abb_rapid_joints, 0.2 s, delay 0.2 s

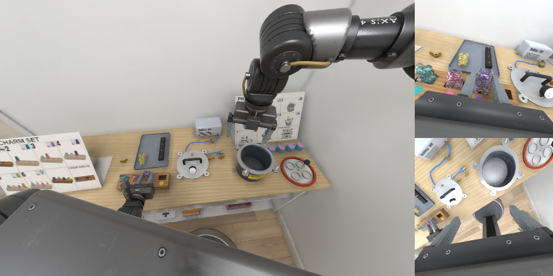R joints 115 6 -98 105 -79 23 -171, 456 -34 1134, 0 0 -100, 0 -100 0, 110. L joints -40 -3 12 127 4 -18 6, 336 374 861, 90 28 -34, 30 -95 1, 33. Torso joints 801. Base. Camera 125 19 1493, 62 16 -77, 25 -97 0
T_ROB_R: MoveAbsJ [115.1,6.2,-97.7,104.5,-78.8,22.9,-171.1], vmax, fine, tool0;
T_ROB_R: g_MoveTo 110.0;
T_ROB_L: MoveAbsJ [-40.0,-3.4,12.3,127.1,3.7,-17.5,6.4], vmax, fine, tool0;
T_ROB_L: g_MoveTo 33.1;
Set_torso [801.2];
Set_base [0.0,0.0,0.0];

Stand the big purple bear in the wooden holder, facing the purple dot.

T_ROB_L: MoveAbsJ [-39.8,-3.5,12.2,126.0,3.8,-16.6,6.2], vmax, fine, tool0;
T_ROB_L: g_MoveTo 0.0;
Set_base [-0.1,0.1,0.0];
